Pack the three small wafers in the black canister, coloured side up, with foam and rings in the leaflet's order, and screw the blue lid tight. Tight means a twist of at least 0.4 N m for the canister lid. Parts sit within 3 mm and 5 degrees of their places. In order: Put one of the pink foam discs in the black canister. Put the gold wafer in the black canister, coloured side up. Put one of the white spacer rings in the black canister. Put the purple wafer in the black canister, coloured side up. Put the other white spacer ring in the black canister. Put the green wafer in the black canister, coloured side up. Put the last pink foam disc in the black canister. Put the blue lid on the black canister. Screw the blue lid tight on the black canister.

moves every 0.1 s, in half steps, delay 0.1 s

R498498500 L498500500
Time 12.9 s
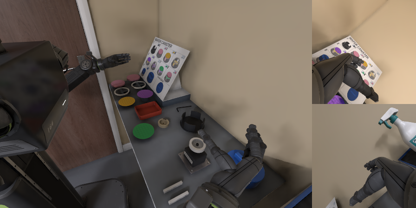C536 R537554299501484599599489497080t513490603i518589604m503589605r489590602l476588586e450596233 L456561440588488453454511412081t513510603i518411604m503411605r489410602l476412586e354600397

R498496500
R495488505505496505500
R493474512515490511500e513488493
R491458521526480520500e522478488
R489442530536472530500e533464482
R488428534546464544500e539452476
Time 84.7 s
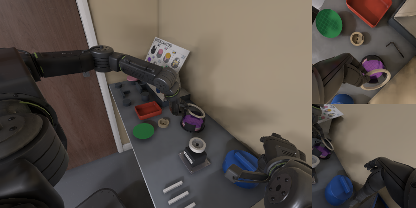C536 R565578299523591535551458575080t513490603i518589604m503590605r489590602l476588586e494542211 L535599375585547522546412512000t513469604i514455605m505462554r492465548l482465544e444547398

hold
hold
L498510500502498500500
L498522499e504524491
L498536499e503538489
L498542500500498500500e500542490
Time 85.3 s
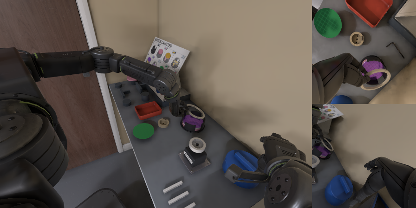C536 R565578299523591535551458575080t513490603i518589604m503590605r489590602l476588586e494541211 L535601375585547523545412512000t513469604i514455605m505462554r492465548l482465544e444548398

L498548500
L498548500
L496546499e498536490
L493542498e494544491
L491536498e496542491
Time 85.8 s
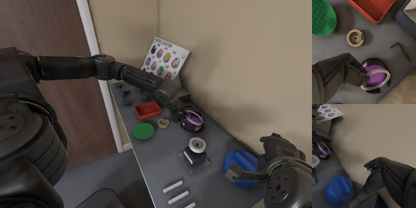C536 R565578299523591535551458575080t513490603i518589604m503590605r489590602l476588586e494541211 L535610375585547524545412512000t513469604i514455605m505462554r492465548l482465544e444556396

L492528500t501495499i501504499r500499500e498528492
Lt500498500i500502500r500499500
L496504499t500501500i500500499r500501500
Lt500502500i500500499r500501500
Lt500502500i500499500
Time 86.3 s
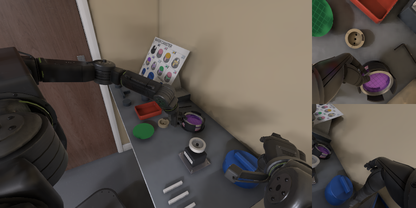C536 R565578299523591535551458575080t513490603i518589604m503590605r489590602l476588586e494541211 L535615375585547524545412512000t513470604i514454606m505462554r492465548l482465543e443561395

Lt500503500i500498500
Lt500503500i499497500
Lt500501500
Lt500499500
hold
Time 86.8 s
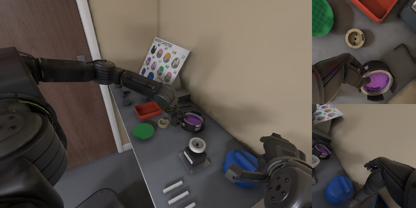C536 R565578299523591535551458575080t513490603i518589604m503590605r489590602l476588586e494541211 L535615375585547524545412512004t512473604i513450605m505462554r492465548l482465543e443561395

hold
L492498500
L487498499
L485498498
L483498496
L474486494
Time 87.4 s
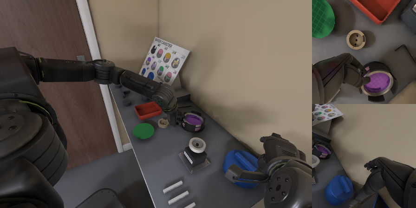C536 R565578299523591535551458575080t513490603i518589604m503590605r489590602l476588586e494541211 L533615375585547524545412512003t513472604i513450605m505462554r492465548l482465543e442561396

L467470492t500501500i500497500m500501502r500500502l500501502
L465444490500498500500t500502500m500501503r500501503l500501503
L465426490500496500500m500502504e494444526
L455424486500494500500m500500506l501502503e495420528
L438434482500492500500m500500505r500500502e489408531
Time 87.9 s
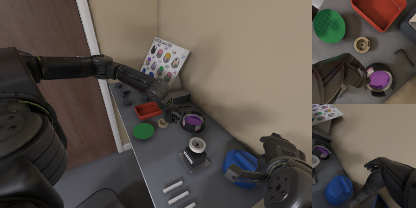C536 R565578299523591535551458575080t513490603i518589604m503590605r489590602l476588586e494541211 L527606373585547525545412513006t512474604i513447605m505464557r492466551l482466546e440557401

L411458474500492500500m500499503l501501502e481412533
L388476470500492500500m500500502r500500502e473416533
L372490463499492502500r500500502e472430529
L363496462499492502500l500500501e476434520
L361500462499492502500r500500502e479434513
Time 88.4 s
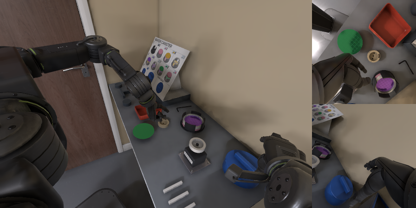C536 R565578299523591535551458575080t513490603i518589604m503590605r489590602l476588586e494541211 L508599368584546529543411515006t512474604i513447606m505464562r492467554l483468549e436540408

L361500462500492502500e486434503
L361502462499490502500l500499501e494432493
L365506461499490502500e504446483
L378518466499492502500e513458476
L398532471500492502500e522484474
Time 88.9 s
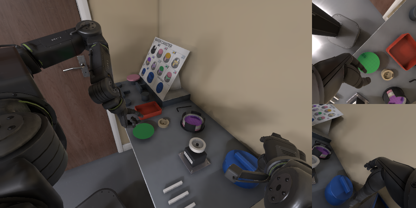C536 R565578299523591535551458575080t513490603i518589604m503590605r489590602l476588586e494541211 L481599360582546534542411518006t512474604i513447606m505464562r492467555l482467550e433527409

L430544482e525508477
L456550488
L478544495
L489532498
L494518499
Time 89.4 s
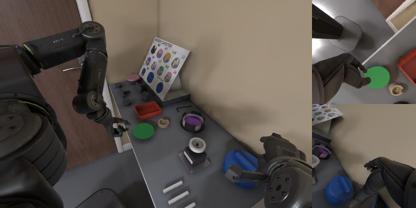C536 R565578299523591535551458575080t513490603i518589604m503590605r489590602l476588586e494541211 L470608357581547536543412519006t512474604i513447606m505464562r492467555l482467550e437528405

hold
hold
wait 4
L500500500
hold
hold
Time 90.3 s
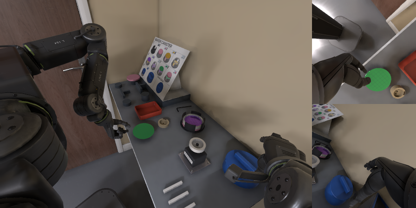C536 R565578299523591535551458575080t513490603i518589604m503590605r489590602l476588586e494541211 L469610357581547536543412519006t512474604i513447606m505464562r492467555l482467550e438530405

hold
hold
L502512500
L506526499500502500500
L508540498
L504544499
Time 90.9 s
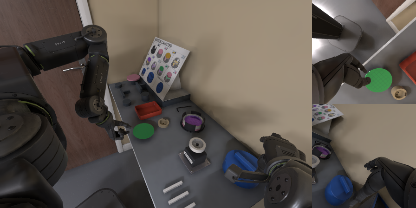C536 R565578299523591535551458575080t513490603i518589604m503590605r489590602l476588586e494541211 L470612356581547536543412519006t512474604i513447606m505464562r492467555l482467550e438531405

L504540501
L505530505
L514520507
L521512511
L524506513
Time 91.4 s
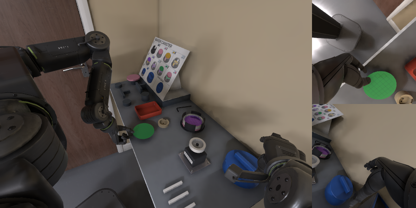C536 R565578299523591535551458575080t513490603i518589604m503590605r489590602l476588586e494541211 L473619357581547536543412519006t512474604i513447606m505464562r492467555l482467550e440537404

L521504511t500498500i500502500
L514500507t500497499i500505499
Lt500499500i500502500
L500496502t500497500i500505500
L498496500
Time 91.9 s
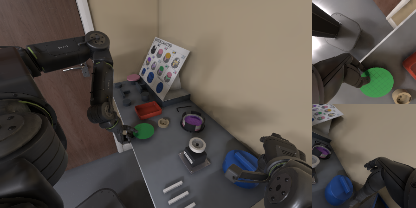C536 R565578299523591535551458575080t513490603i518589604m503590605r489590602l476588586e494541211 L476620359581547535543412519003t513472604i513450605m505464562r492467555l482467550e440537404

Lt500497500i501505500
Lt500497501i501505500
Lt500497500
Lt500496500i500503499
Lt500496499i500504499
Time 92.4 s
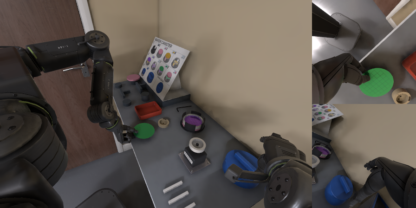C536 R565578299523591535551458575080t513490603i518589604m503590605r489590602l476588586e494541211 L477619359581547535543412519000t513469605i514456606m505464562r492467555l482467550e439536404

Lt501492497i501508497m500500498r499499499l500500498
L498492500t501489496i502512496m500500497r500500497
L496482501t501490496i502510496
L496464501t501491497i502508497m500500497r500500498l501500498
L496444501500502500500i501506497r500500498
L498420500m500500497r500500498l501500498
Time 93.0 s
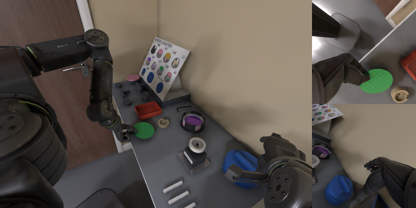C536 R565578299523591535551458575080t513490603i518589604m503590605r489590602l476588586e494541211 L476617359581547536543412519000t513468604i515459605m505464559r492466553l482467548e439534404

L500400502500504500500t501492497i500506498r500500498l500500498
L511396503500506498500i501506498m500500497r500500498l500500498
L527410510500506498500t501493498r500500498
L554436518500506500500
L583462527500506500500i501504499m500499499r499499499l500499499
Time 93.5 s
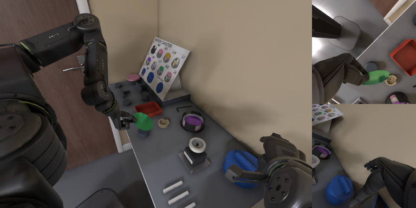C536 R565578299523591535551458575080t513490603i518589604m503590605r489590602l476588586e494541211 L478599359582547533544412518000t512468604i515459605m505464555r492467550l482467545e433520406

L607480532500506500500t502492497i500502499
L622492536500506498500
L628496537500508498500t502491497r500499499l500499499
L631498540500508498500
L631498540500508498500t502492498r500499500
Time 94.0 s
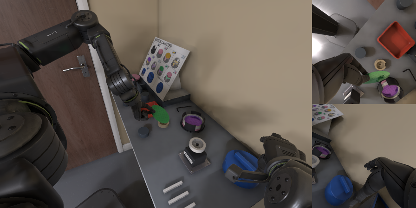C536 R565578299523591535551458575080t513490603i518589604m503590605r489590602l476588586e494541211 L499595365583547529545412516000t512468604i514460605m505463554r491466548l482466544e434519405

L633498539500508498500e543536465
L630498536e543552465
L622500536500506498500e543576467
L600508531500506498500e537590473
L572518526e527586477
